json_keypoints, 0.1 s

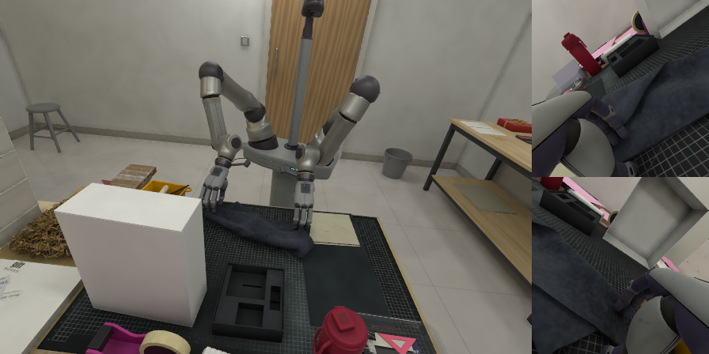R 574 -99 25, 18 2 -98, 98 6 18, 50, tips 16 18 137, 25 84 138, 6 84 138, -15 85 134. L 512 208 23, 11 4 -99, -93 -35 -12, 34, tips 17 -26 137, 25 -77 138, 5 -77 138, -14 -77 134. Camera 1281 368 654, -81 -31 -50, -40 91 7
{"right": {"points": [553.3, -100.7, 143.5, 540.1, -101.0, 19.2, 608.7, -96.5, 31.5], "thumb": [16.1, 18.0, 136.5], "index": [25.5, 84.4, 138.1], "middle": [5.5, 84.4, 137.8], "ring": [-14.8, 85.1, 133.8]}, "left": {"points": [498.7, 203.3, 141.8, 487.1, 198.2, 19.5, 537.0, 217.0, 25.7], "thumb": [16.7, -26.4, 136.8], "index": [24.7, -76.5, 138.2], "middle": [5.5, -76.7, 138.0], "ring": [-14.1, -77.2, 133.9]}}

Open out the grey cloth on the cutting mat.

{"right": {"points": [556.4, -100.4, 143.3, 541.3, -100.9, 19.4, 609.0, -96.5, 30.1], "thumb": [16.2, 19.1, 136.5], "index": [25.5, 82.8, 138.1], "middle": [5.5, 82.8, 137.8], "ring": [-14.7, 83.7, 133.8]}, "left": {"points": [500.1, 204.3, 141.4, 488.3, 199.1, 19.2, 537.2, 217.5, 25.0], "thumb": [16.8, -27.8, 136.8], "index": [24.6, -74.6, 138.2], "middle": [5.5, -75.2, 138.1], "ring": [-14.2, -75.7, 134.0]}}
